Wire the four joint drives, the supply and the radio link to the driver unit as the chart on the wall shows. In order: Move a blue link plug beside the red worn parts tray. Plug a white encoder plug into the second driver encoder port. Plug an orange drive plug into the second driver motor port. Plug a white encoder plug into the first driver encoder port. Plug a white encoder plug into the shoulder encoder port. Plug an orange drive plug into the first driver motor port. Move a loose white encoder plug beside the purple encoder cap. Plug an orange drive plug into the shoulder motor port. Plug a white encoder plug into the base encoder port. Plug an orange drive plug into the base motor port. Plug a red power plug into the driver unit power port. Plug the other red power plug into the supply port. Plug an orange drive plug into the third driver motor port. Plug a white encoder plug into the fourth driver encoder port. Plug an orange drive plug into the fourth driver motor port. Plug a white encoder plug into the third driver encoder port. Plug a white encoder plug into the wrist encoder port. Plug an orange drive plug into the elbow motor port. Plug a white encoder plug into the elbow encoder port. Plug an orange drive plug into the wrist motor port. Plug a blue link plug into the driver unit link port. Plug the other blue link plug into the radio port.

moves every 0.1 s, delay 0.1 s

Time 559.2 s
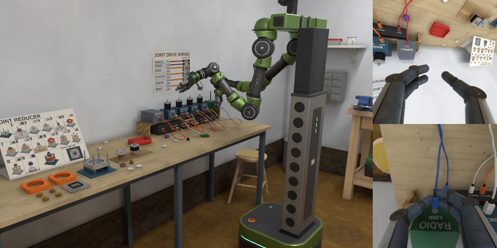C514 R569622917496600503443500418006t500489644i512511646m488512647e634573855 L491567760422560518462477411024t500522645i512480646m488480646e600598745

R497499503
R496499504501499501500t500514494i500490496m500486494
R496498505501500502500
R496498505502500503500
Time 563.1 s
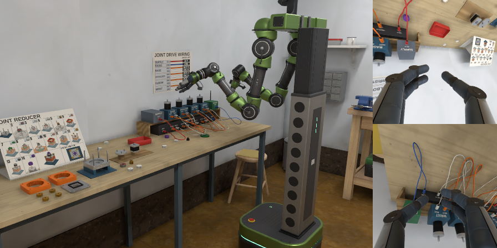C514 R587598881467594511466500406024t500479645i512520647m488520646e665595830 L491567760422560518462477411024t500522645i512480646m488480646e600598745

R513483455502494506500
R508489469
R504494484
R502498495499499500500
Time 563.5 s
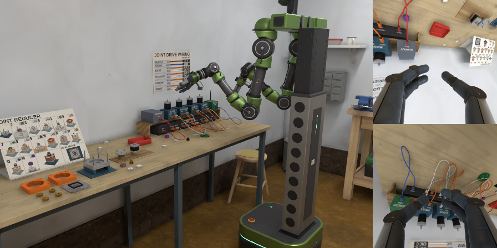C514 R592592864459590512474501403024t500479645i512520647m488520646e674598824 L491567760422560518462477411024t500522645i512480646m488480646e600598745

hold
hold
hold
hold
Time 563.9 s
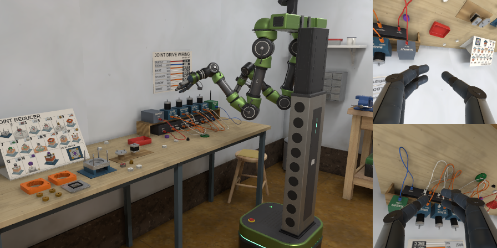C514 R592592863459590511475500403024t500479645i512520647m488520646e674598824 L491567761422560518462477411024t500522645i512480646m488480646e600598745

hold
hold
hold
hold
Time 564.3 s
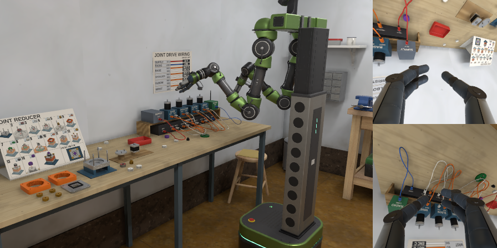C514 R592592863459590511475500403024t500479645i512520647m488520646e674598824 L491567760422560518462477411024t500522645i512480646m488480646e600598745

hold
hold
hold
hold
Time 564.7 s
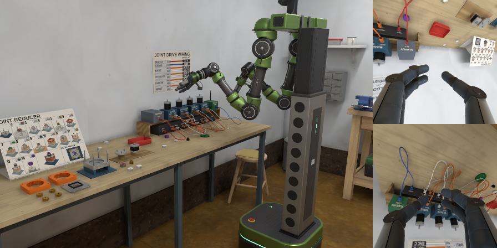C514 R592592863459590511475500403024t500479645i512520647m488520646e674598824 L491567760422560518462477411024t500522645i512480646m488480646e600598745

done
